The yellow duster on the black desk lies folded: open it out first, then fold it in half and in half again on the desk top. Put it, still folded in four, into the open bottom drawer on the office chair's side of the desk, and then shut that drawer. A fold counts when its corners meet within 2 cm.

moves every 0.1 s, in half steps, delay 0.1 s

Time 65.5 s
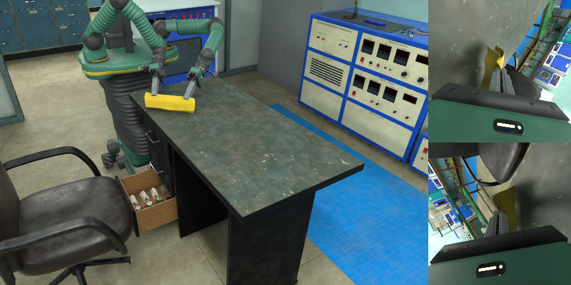C534 R426678622497553415514584552002e391575662 L466678612463553424486416448003e501622739

R503530541e534546484 L505528540497500500500
R509524547e529542487 L510522548
R509522550e526542489 L510520551
R509518550504500499500e520532495 L510518551506500500500
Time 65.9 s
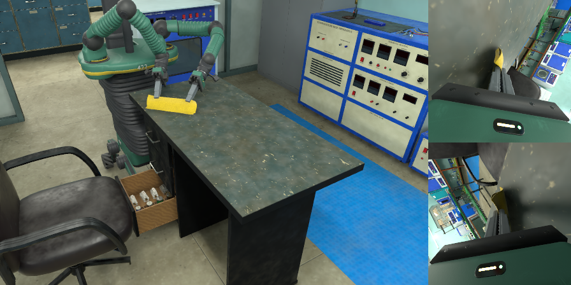C534 R428684633497552415513585551002e398584660 L468684623463552423487415449003e501627749

R510516551509500497500e514522495 L510516551510500499500
R510514551513500496500e507514496 L510512551513500496500
R509512550516500496500 L510512548516500496500
R507508543518500496500 L509510544518500496500
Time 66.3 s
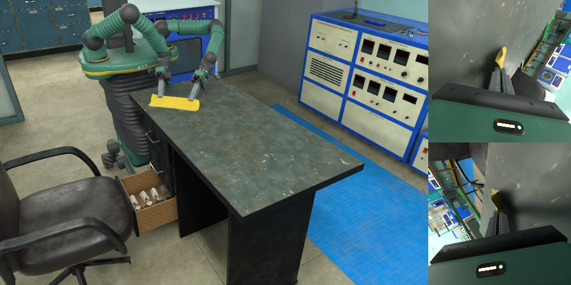C534 R431687642498559419515580558002e399587659 L470687632464559427485420442003e500624756

R508506537518500496500 L508506537518500496500
R502504523511500497500 L502502523513502496500
hold
R499498501 L499498501
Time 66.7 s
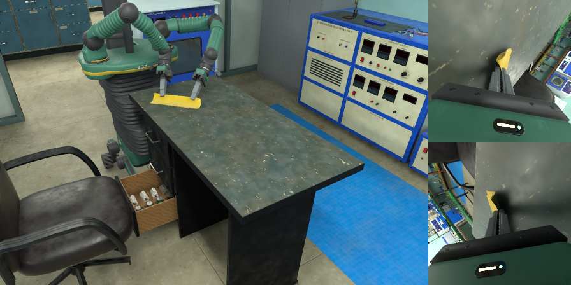C534 R432688647499565424516575564002e399585659 L471688637465566433483426435003e499619757

hold
hold
R497496500500500500515 L497496500500498500516
hold
hold
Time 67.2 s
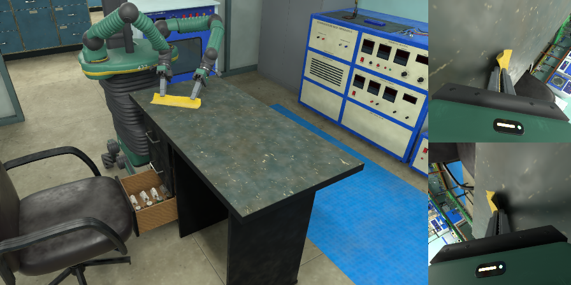C534 R432688647499565424516575564013e398585659 L472688637466566433484426435018e499618757

R499498501
R500494511504500499500 L501494510504500499500
R505486531511500497500 L505486531510500496500
R507472543524500494500 L507472543524502494500
